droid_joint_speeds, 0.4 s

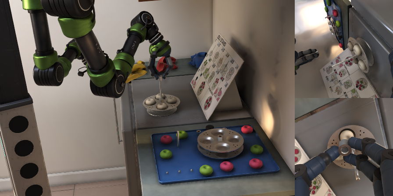R joints -40 20 99 -41 -107 -118, 500 40 1059, -4 -1 -100, -77 64 2, 6, tips 0 -13 145, 12 14 147, -12 6 146. L joints 52 -9 107 34 -106 -136, 345 299 985, 18 -92 -35, 30 39 -87, 126, tips 0 75 145, 12 -74 147, -12 -74 147. Torso joints 747. Base. Camera -230 -1378 1704, 38 82 -42, 89 -45 -7

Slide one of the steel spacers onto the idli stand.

[-0.08, 0.27, -0.43, 0.01, 0.08, 0.16, 1.00, 0.000, 0.000, 0.000, 0.000, 0.000, 0.000, 0.000, 0.000, 0.000, 0.00, 0.00, 0.00, 0.00, 0.00, 0.00, 0.00, 0.000, 0.000, 0.000, 0.000, 0.000, 0.000, 0.000, 0.000, 0.000, 0.000, 0.000, 0.000, 0.000]
